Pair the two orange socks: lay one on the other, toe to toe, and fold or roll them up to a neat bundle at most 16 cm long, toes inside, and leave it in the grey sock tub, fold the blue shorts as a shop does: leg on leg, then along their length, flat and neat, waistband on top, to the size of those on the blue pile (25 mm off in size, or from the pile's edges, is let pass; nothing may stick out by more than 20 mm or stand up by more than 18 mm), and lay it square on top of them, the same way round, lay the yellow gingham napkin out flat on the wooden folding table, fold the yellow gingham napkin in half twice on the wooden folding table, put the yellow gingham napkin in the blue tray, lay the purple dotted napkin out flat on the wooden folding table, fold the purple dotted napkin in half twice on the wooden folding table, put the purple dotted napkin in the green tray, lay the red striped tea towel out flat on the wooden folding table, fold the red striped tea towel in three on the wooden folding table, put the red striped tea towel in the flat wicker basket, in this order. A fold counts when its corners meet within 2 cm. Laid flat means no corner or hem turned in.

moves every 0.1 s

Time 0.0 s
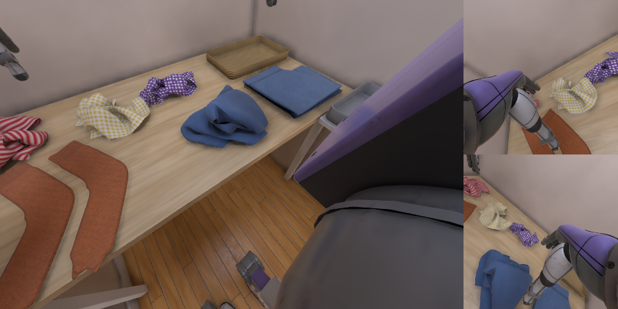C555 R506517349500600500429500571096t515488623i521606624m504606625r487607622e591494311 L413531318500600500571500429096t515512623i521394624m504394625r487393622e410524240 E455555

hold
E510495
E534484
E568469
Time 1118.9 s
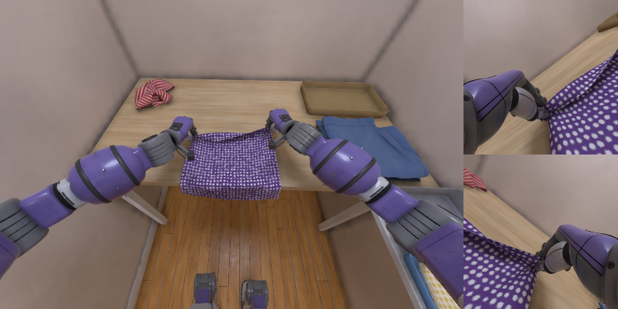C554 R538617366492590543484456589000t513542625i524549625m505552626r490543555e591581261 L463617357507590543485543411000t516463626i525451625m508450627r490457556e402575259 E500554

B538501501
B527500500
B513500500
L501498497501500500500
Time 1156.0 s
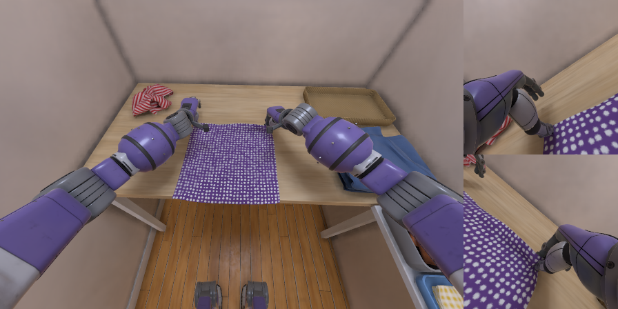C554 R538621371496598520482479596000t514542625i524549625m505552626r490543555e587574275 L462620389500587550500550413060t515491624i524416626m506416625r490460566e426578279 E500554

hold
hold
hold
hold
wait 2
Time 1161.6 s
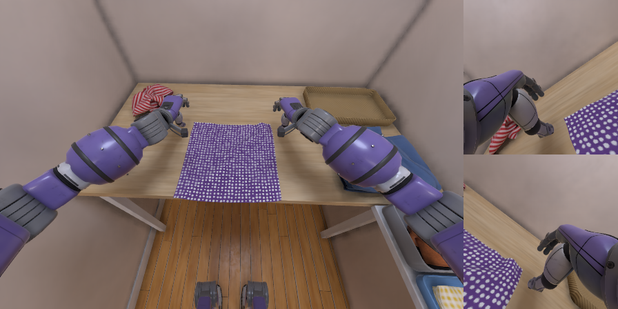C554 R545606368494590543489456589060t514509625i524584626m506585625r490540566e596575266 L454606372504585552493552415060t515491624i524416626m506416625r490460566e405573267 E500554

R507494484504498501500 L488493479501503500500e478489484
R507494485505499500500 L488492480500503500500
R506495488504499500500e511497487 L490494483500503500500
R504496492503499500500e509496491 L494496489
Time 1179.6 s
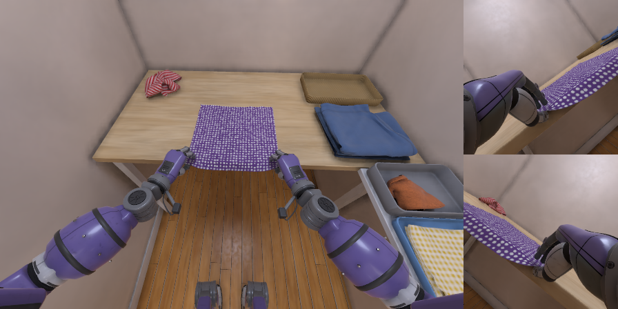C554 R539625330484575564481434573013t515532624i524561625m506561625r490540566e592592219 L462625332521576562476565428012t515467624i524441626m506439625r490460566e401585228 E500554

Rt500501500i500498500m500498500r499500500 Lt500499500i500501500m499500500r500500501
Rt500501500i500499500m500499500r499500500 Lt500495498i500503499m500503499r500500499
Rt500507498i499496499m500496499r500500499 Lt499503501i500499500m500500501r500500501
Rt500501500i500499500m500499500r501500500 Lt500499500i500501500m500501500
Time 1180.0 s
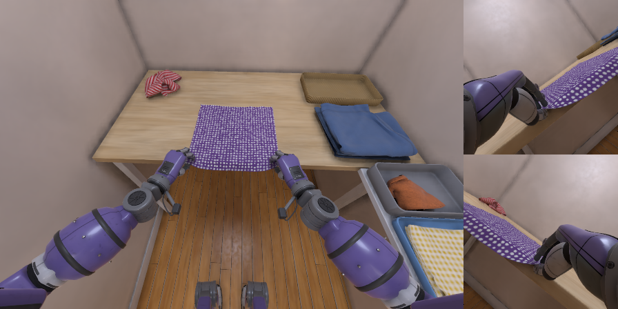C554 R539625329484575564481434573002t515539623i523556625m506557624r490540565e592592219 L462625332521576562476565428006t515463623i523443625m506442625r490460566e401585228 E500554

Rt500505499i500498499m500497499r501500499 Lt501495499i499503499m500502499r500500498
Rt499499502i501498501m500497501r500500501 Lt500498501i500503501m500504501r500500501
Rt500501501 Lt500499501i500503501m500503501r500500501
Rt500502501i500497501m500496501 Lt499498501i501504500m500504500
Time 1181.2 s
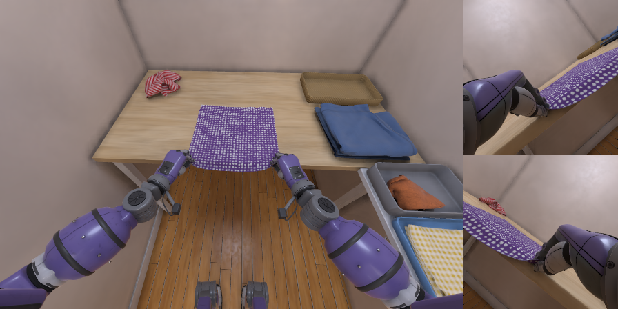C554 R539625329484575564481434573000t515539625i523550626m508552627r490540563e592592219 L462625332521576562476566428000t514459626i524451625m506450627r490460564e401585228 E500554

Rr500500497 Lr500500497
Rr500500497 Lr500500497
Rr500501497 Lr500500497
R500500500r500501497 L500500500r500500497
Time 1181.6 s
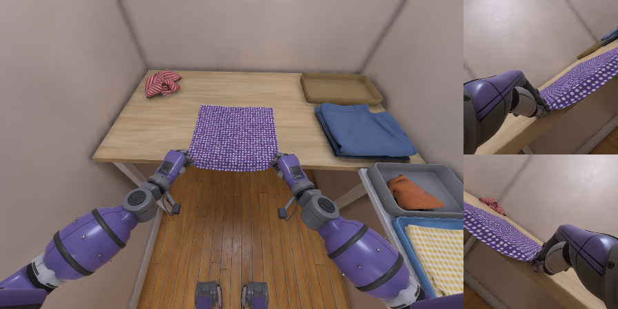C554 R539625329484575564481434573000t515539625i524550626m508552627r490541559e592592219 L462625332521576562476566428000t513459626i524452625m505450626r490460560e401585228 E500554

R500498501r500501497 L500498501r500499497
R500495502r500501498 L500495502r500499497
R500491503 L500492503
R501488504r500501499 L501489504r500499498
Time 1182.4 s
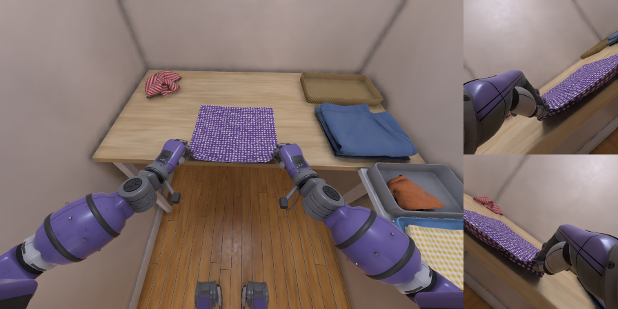C554 R539616333486578561483437576000t515540625i524550626m508552627r490543556e598588227 L463616336519578560477563426000t513459626i524452625m505451626r490457555e396580236 E500554

R500483511496502499500 L501483511496498501500
R501484511496501499500 L501484511497499501500
R501485512496501499500 L501485512496499501500
R501487514495502499500 L501487514495498501500e497487522
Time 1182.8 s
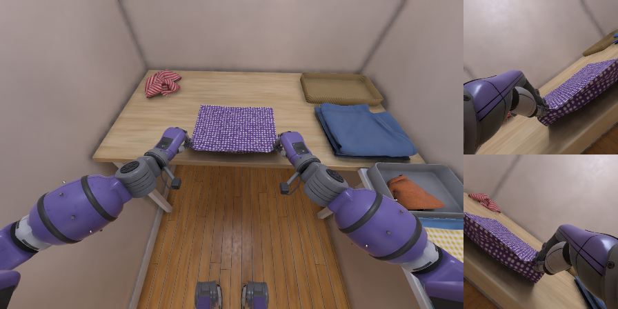C554 R540610338489582557484442580000t515540625i524550626m508552627r490543556e602584236 L463610341516582556478558421000t513459626i524453625m505451626r490456555e394575244 E500554

R500489515495502499500 L501489515495498501500
R500489516495502499500 L501489517495498502500
R501490516494502499500 L501490517494498502500
R501490517494502499500 L502490518494499502500
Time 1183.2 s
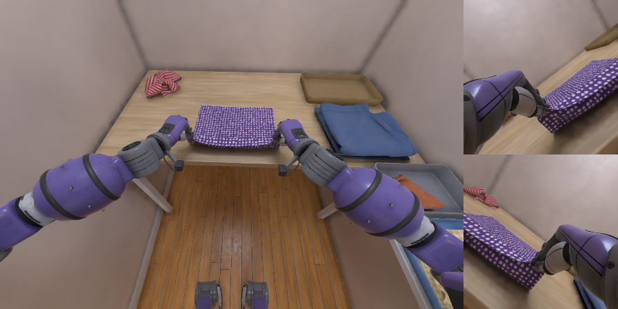C554 R540606345492586550486449585000t515540625i524550626m508552627r490543556e602581246 L463606348512586549479551416000t513459626i524453625m505451626r490456555e395571254 E500554

R501490518494502499500e500491525 L502490518494499501500
R500491516495501500500 L501491516495498501500
R501493512496501500500 L501493512496498501500
R500495507497501500500 L502495508497499501500
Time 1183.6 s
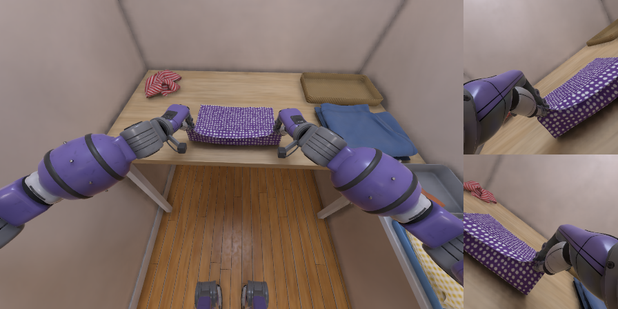C554 R540602351493589544487455588000t515540625i524550626m507552626r490543556e601578254 L464602354510590543480544413000t513459626i524453625m505451626r490456555e397569261 E500554

R500497503
R500499501
hold
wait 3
B506500500
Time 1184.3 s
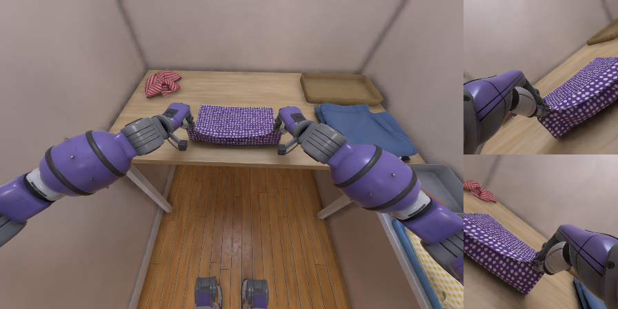C554 R540602351493590544487456589000t515540625i524550626m507552626r490543556e601578256 L464602355510590543480544412000t513459626i524453625m505451626r490456555e397568263 E500554

B518499500
B533498500
B547498499
L500502504 B554498499
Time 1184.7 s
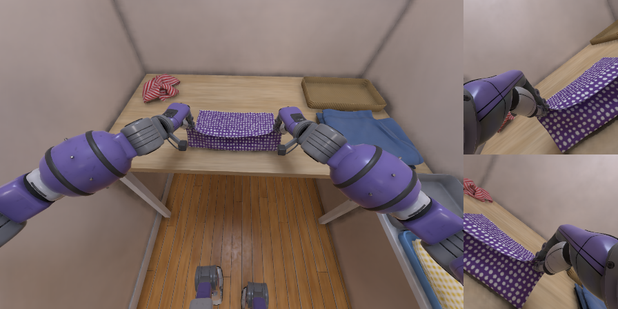C554 R540602351493590544487456589000t515540625i524550626m507552626r490543556e601578256 L464602355510590543480544412000t513459626i524453625m505451626r490456555e397568263 E500554

B556498499
B553498500
B544498500
B529498500
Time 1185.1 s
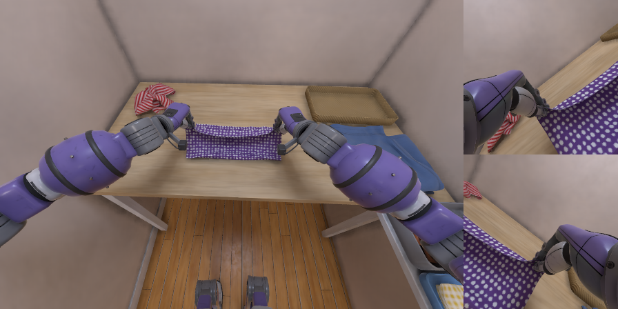C554 R540602351493590543487456589000t515540625i524550626m507552626r490543556e601578255 L464602354510590542480544412000t513459626i524453625m505451626r490456555e397568262 E500554

B513499499
hold
hold
hold
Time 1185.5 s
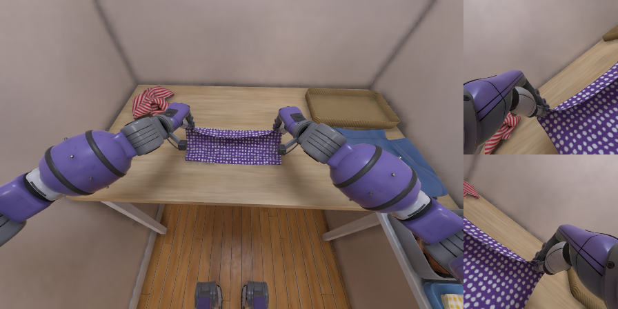C554 R540602351493590544487456589000t515540625i524550626m507552626r490543556e601578256 L464602355510590543480544412000t513459626i524453625m505451626r490456555e397568263 E500554

hold
hold
hold
hold
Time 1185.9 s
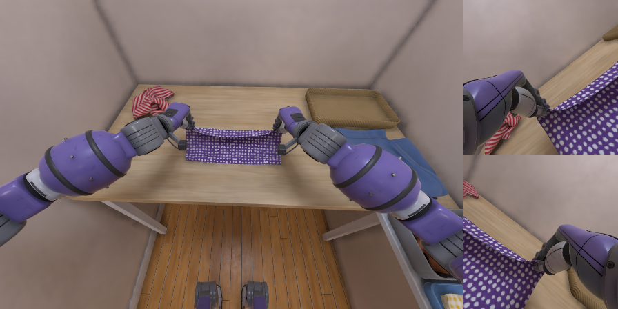C554 R540602351493590544487456589000t515540625i524550626m507552626r490543556e601578256 L464602355510590543480544412000t513459626i524453625m505451626r490456555e397568263 E500554

hold
hold
R500502502497501500500 L500502502497499500500
R500504505494502499500 L500504505495498501500
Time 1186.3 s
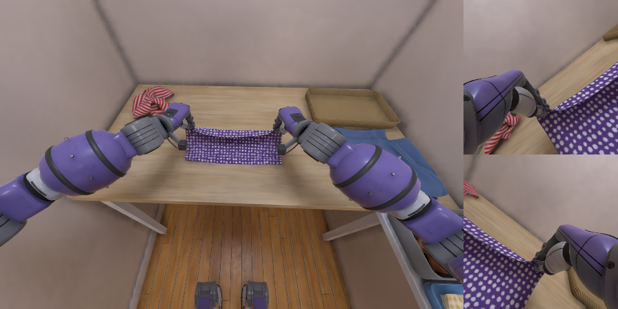C554 R540602352494590542488457590000t515540625i524550626m507552626r490543556e600578256 L464602355509591541481542411000t513459626i524453625m505451626r490456555e398568263 E500554

R500506509491502499500 L501505509492497502500
R501507511489503499500 L501508511489497502500
R501507511488504499500 L501508511488496502500
R500508510488504498500 L500508511488496502500
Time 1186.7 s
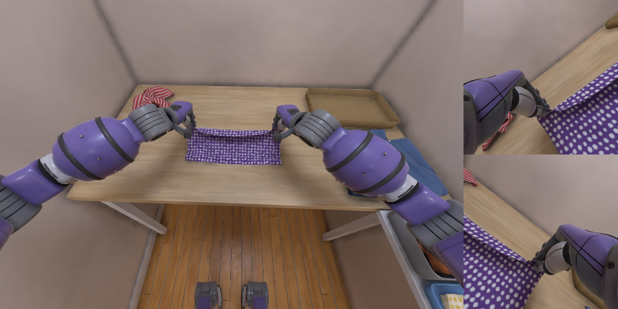C554 R541606355497596528491471595000t515540625i524550626m507552626r490543556e597577264 L464605359505596528484529406000t513459626i524453625m505451626r490456555e402567270 E500554

R499509510487503499500 L500508511487496502500
R500509510488503499500 L501509510487496502500
R501509510488504499500 L501510510488497502500
R500510509487504500500 L501510509488497502500
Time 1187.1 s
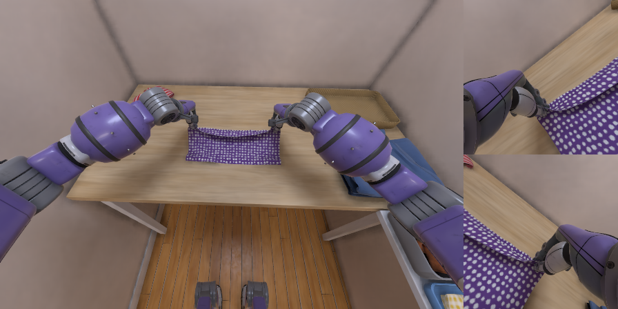C554 R541610359499599510496490599000t515540625i524550626m507552626r490543556e590575272 L464610362502599510489510401000t513459626i524453625m505451626r490456555e409565278 E500554

R500510510487504500500 L500510509487497502500
R500510509488504499500 L501510509488497501500
R500508507491503499500 L501508508491498501500
R500505505494502500500 L500506505493498501500
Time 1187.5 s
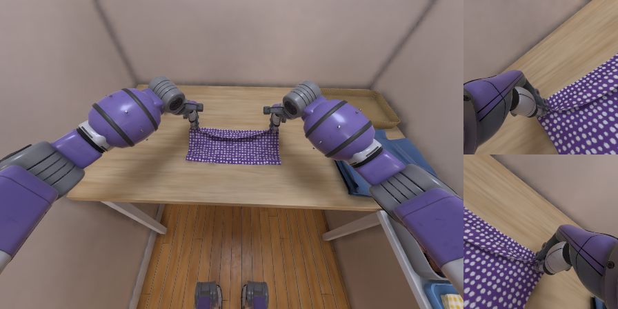C554 R541614362500600493501507600000t515540625i524550626m507551626r490543556e584573279 L464614365500600493493493401000t513459626i524453625m505451626r490456555e416563285 E500554

R500502503497501500500
hold
R500500500500500500500
R500500499 L500500501
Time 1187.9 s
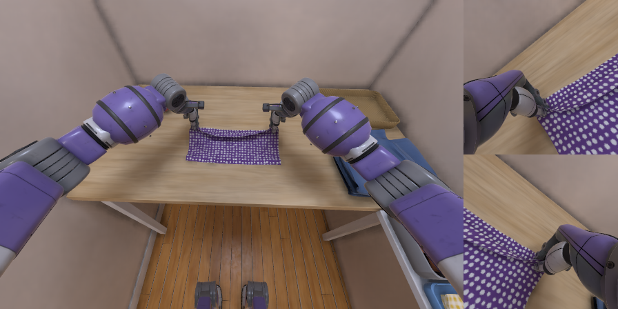C554 R541615362500599490502510599000t515540625i524550626m507551626r490543556e582573281 L464615366499599490494490401000t513459626i524453625m504451626r490456555e418563286 E500554

hold
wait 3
L500500499
R500500499
L500500499
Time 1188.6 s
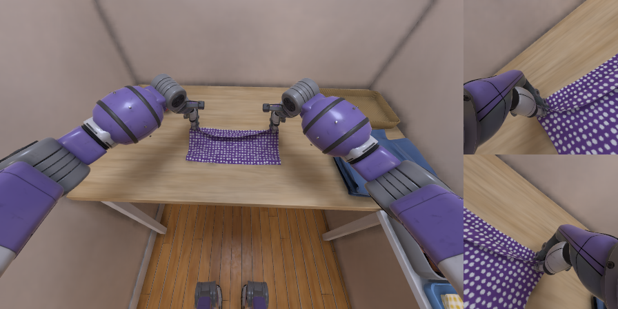C554 R541615362500599490502510599000t515540625i524550626m507551626r490543556e582573280 L464615366499599490494490401000t513459626i524453625m505451626r490456555e418563286 E500554

hold
hold
hold
R500500501499502500500 L500501500499498500500
R501501502499505500500 L499502501499495500500
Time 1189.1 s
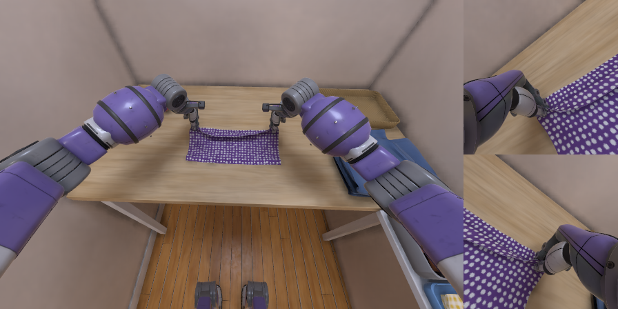C554 R541615362500599489504511599000t515540625i524550626m507551626r490543556e582573281 L464615366500599489496489401000t513459626i524453625m505451626r490456555e418563286 E500554

R501502502498508500500 L499502502498492500500
R501503502498510501500 L499503502498489500500
R502503503498511501500 L499503503498488500500e507498505
R502504503498511500500 L499504503498488500500
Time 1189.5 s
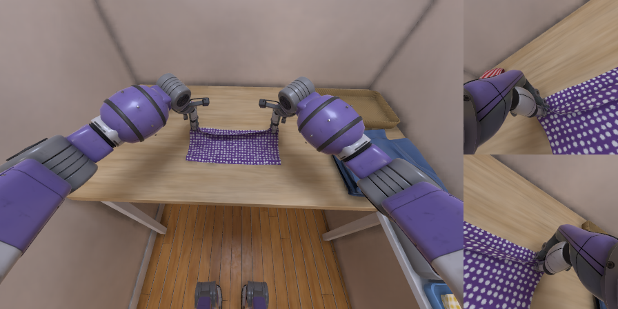C554 R541616363497599486519514597000t515540625i524550626m507551626r490543556e579573282 L463616367502599486512486402000t513459626i524453625m505451626r490456555e421563287 E500554

R501503503498511500500 L499504503498489500500
R501503502498510500500 L498504502498489500500
R501503502498508500500 L498502502498491500500
R501502501499506500500 L499502501498493500500
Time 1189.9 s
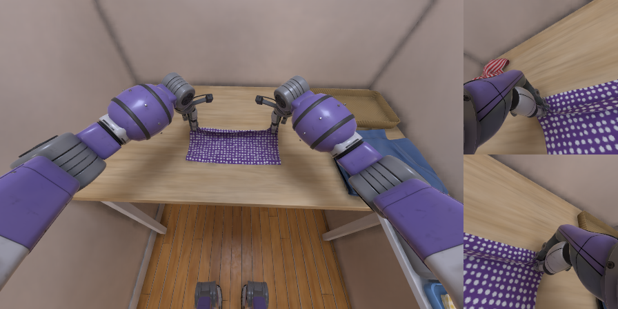C554 R542617364494599484532517593000t515540625i524550626m507551626r490543556e576573284 L463617368504599483526483405000t513459626i524453625m505451626r490456555e424563289 E500554

R501501501499504500500 L500501501
L500501500500499500500
L500500500
hold
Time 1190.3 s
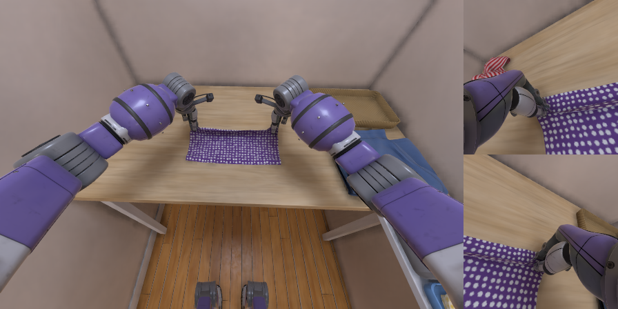C554 R542617364494598484534518592000t515540625i524550626m507551626r490543556e575573284 L463618368505598483528483406000t513459626i524453625m505452626r490456555e425563289 E500554

hold
hold
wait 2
R500501501 L500501501
R500502502499499500500 L500503502499501499500
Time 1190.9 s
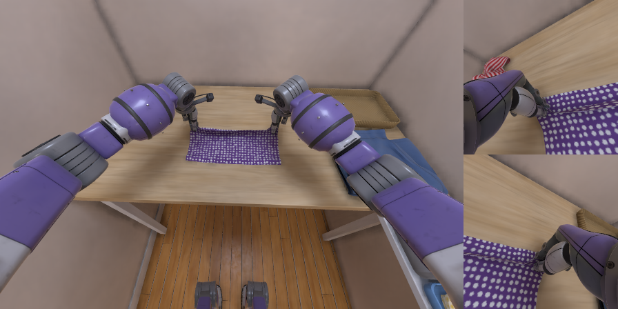C554 R542617364494598484534518592000t515540625i524550626m507551626r490543556e575573284 L463618368505598483528483406000t513459626i524453625m505452626r490456555e425563289 E500554

R500504504498499501500 L500504504498501499500
R500506505497498501500 L501505505497501499500
R500506505497498501500 L501506505497501499500
R499505505497498501500 L501506505497502499500
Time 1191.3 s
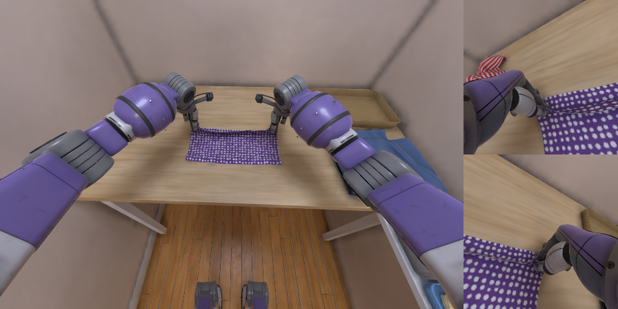C554 R542620366493598480532522592000t515540625i524550626m507551626r490543556e573572286 L463620369506598479526478406000t513459626i524453625m505452626r490456555e428563291 E500554

R499504504498499501500 L500504504
R500503503 L500503503499501500500
hold
hold
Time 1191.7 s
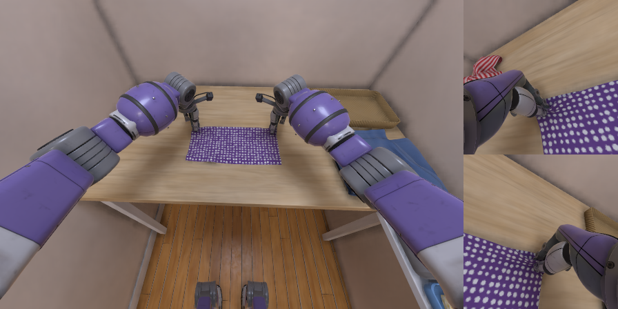C554 R542621367492597478531524592000t515540625i524550626m507551626r490543556e571571287 L464621371506597477524476406000t513459626i524453625m505451626r490456555e431562292 E500554

R500501500 L500500500
R500501500
hold
hold
R500500500499500500500
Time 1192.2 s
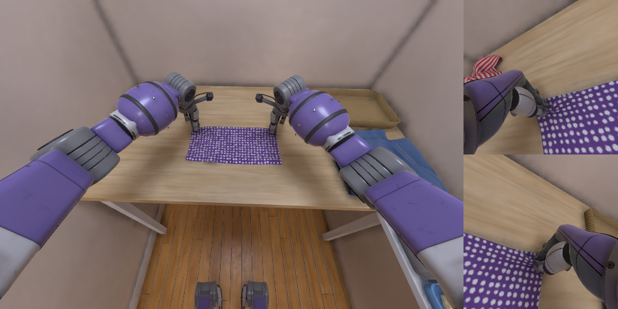C554 R542621367493597478531523592000t515540625i524550626m507551626r490543556e571571287 L464621371506597477524476406000t513459626i524453625m505451626r490456555e431562292 E500554

hold
hold
L500500500499500500500
hold
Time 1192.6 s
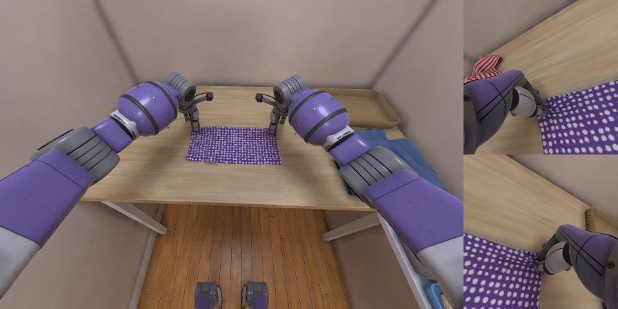C554 R542621367493597477531524592000t515540625i524550626m507551626r490543556e571571287 L463621371506597477524476406000t513459626i524453625m505451626r490456555e431562292 E500554

hold
hold
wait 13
R500499501505498499500t501519493i498491497m498491495e507500497 L500499502505501501500t504479493i497507497m501509495
R500498503509497498500t500505497i500503500m499503498r500499503 L500498504509502502500t503494498i500495501m501496499r500502503
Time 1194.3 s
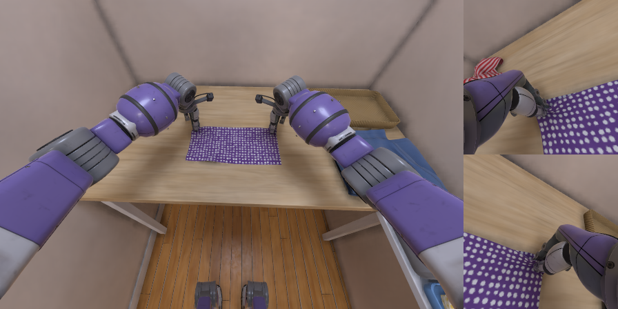C554 R542621368494598482529519594000t515540625i525550626m507551626r490543556e572571287 L463621372505598481524480405000t513459626i524452625m507451626r490457556e430563292 E500554

R501498503511497497500t500484500i502523502m500518500r500499506 L499498503511503502500t502517500i503477502m501482500r500501505
R500498504511497497500t500472500i500531501m500528500r500498509 L500498503511503502500t502527499i502467501m500471500r500502507
R500498504511497497500t500473500i500524499r500498507 L499498504511503502500t500529498i500472498m500477499r500501506
R500499504510497497500i498513497m499514499 L500499504511503502500t500517499i498485498m500484499r500501505
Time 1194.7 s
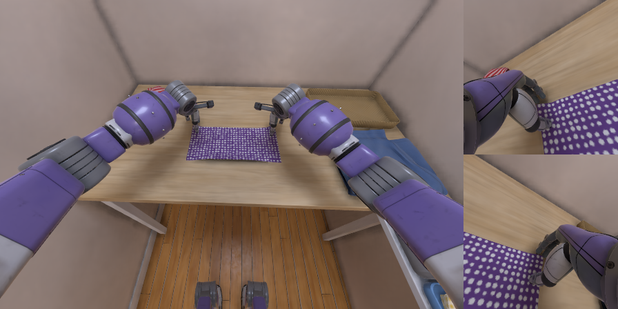C554 R542620370499600497526503597049t515514625i525579627m506578626r490540565e576574283 L463621374501600497520497402048t515485624i525420626m506423625r490459564e426565289 E500554

R501499504511497497500t500495499 L500499504511502502500r500501503
R501498504511497497500m500502500 L501498504511502502500t500502500i499499500
R501498503511496497500i500501500 L500498504511503502500
R500499503510497498500 L499499503510503502500
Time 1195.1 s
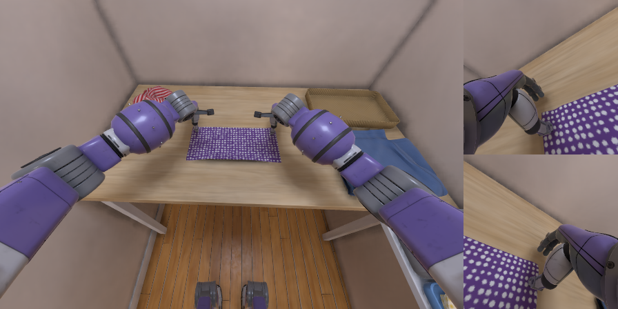C554 R542619372503599513520486597055t515512624i524582625m506582625r490540566e578576280 L463620376498599513516513402055t515488624i524418625m507418625r490460566e423568286 E500554

R500500502506498499500 L499500502507502501500
hold
L500500500500500500500
hold
R500499500 L500499500
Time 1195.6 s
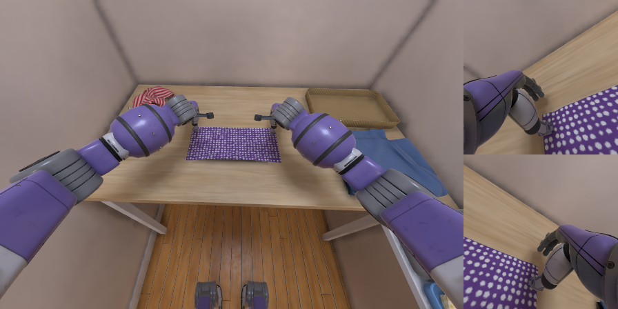C554 R542619373503599517519483597055t515512624i524582625m506582625r490540566e579577278 L463620377498599517515517403055t515488624i524418625m507418625r490460566e422569284 E500554

R500495500 L500495500
R500490500 L500490500e496494503
R502485498501499500500 L499485498501501500500
R503483495502497499500 L497483495502502500500
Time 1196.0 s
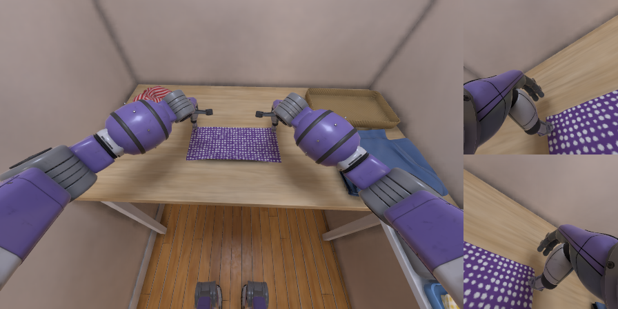C554 R543614372503598518518482597055t515512624i524582625m506582625r490540566e581576278 L463614376498598518514518403055t515488624i524418625m507418625r490460566e420567284 E500554

R504484491503495499500 L495485490503505500500
R505488486504492500500 L493489486504507500500
R508491482505490500500 L491491483505509500500
R509493479506489500500e531495477 L491492481506510500500
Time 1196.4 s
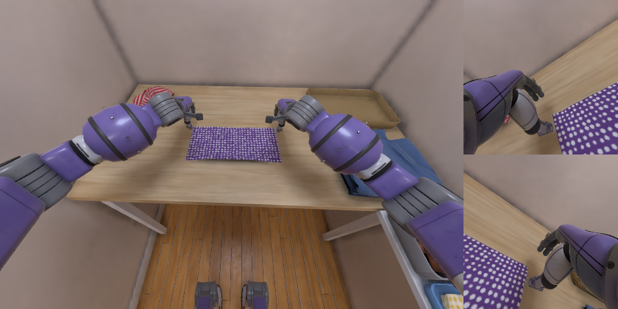C554 R545609366501597525506475597055t515512624i524582625m506582625r490540566e589575273 L460610370500597525503525403055t515488624i524418625m507418625r490460566e411566279 E500554

R509494478507488500500 L490493479507511500500
R508494479506488500500 L490493479506510500500
R507495484505491500500 L492495483505508500500
R505496488503493500500 L494497488503506500500
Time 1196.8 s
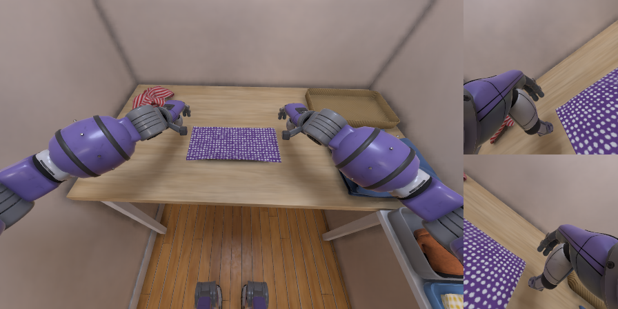C554 R549606359497594533491466594055t515512624i524582625m506582625r490540566e601572263 L456607362503594533490534406055t515488624i524418625m507418625r490460566e400564270 E500554

R503498494 L497499494
R501500498 L499500499500501500500
hold
hold
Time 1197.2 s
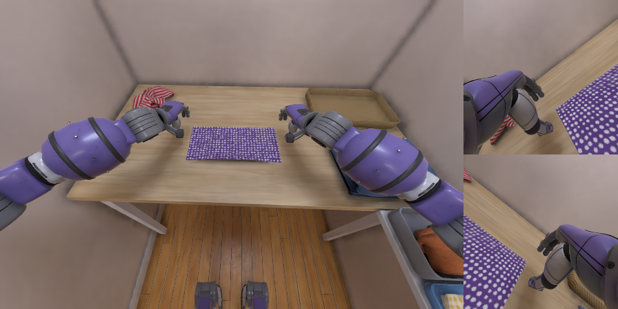C554 R549606357496594534489466593055t515512624i524582625m506582625r490540566e603571261 L455607361504594534488534407055t515488624i524418625m507418625r490460566e398563268 E500554

R495501498501499500500 L505500497501501499500
R489502496502498501500 L510501494502503499500
R483503493502496501500 L516503491502504499500e501503499
R479503491503495500500 L521504489502505499500e503504500
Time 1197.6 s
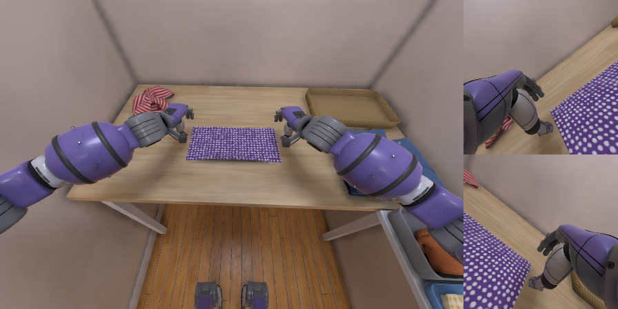C554 R544607355494593536485464592055t515512624i524582625m506582625r490540566e602573261 L461607359507593536484536408055t515488624i524418625m507418625r490460566e398564267 E500554

R476504490503495500500 L524505487503506499500
R476504490503495501500 L523505487503506500500
R476504490502495501500 L523504487503506500500
R477505491502495501500 L523504487502506499500
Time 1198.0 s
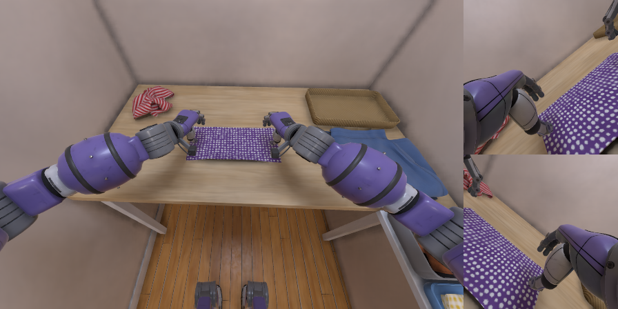C554 R533609351491592539479460589055t515512624i524582625m506582625r490540566e599577259 L471609353510591539476540412055t515488624i524418625m507418625r490460566e400568266 E500554

R477505491503495501500 L523504488502506499500
R476505490503495501500e493508498 L523505488503505499500
R477504490503495501500e493507499 L523504488503505499500
R477504491503495501500e492508499 L523505488503506499500
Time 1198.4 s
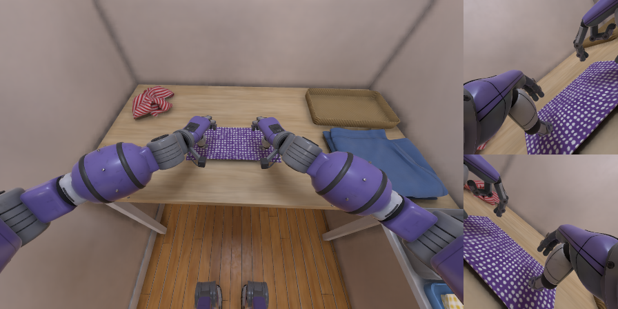C554 R523610347486590542473456586055t515512624i524582625m506582625r490540566e596581259 L481611348515590542470544415055t515488624i524418625m507418625r490460566e403572266 E500554

R478506490502495501500 L521506489502506499500
R480508490502496500500 L519508489502505499500
R484510491502497500500 L516510490
R489511492 L511512491501502500500e506507497
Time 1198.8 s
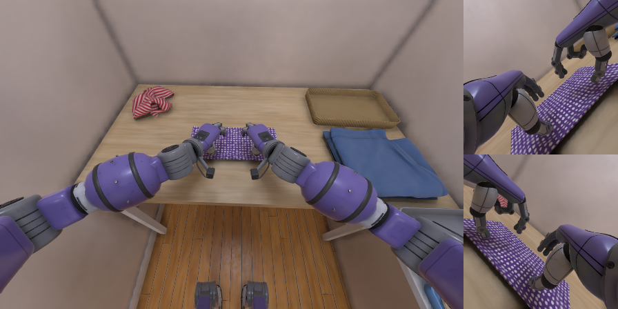C554 R515614343484588544469453583055t515512624i524582625m506582625r490540566e592585257 L489614344518589543466547418055t515488624i524418625m507418625r490460566e406577264 E500554

R494511494 L506511493e503504497
R497509495 L502509495
R499507495 L500507496
R500505496 L500505496
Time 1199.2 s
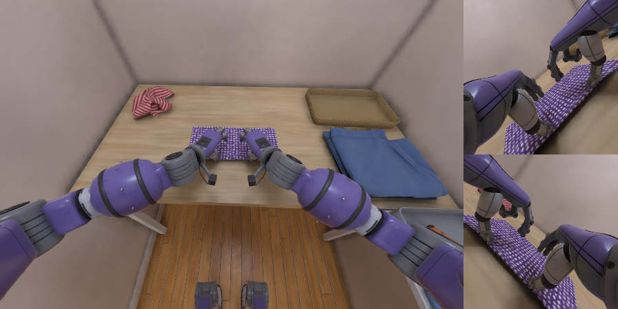C554 R514618341484588544469453583055t515512624i524582625m506582625r490540566e590587255 L490618342518588543465547419055t515488624i524418625m507418625r490460566e407579263 E500554

R500504497 L500505497
R500504497 L500504497
R500504497 L500504497
R500504497 L500504496
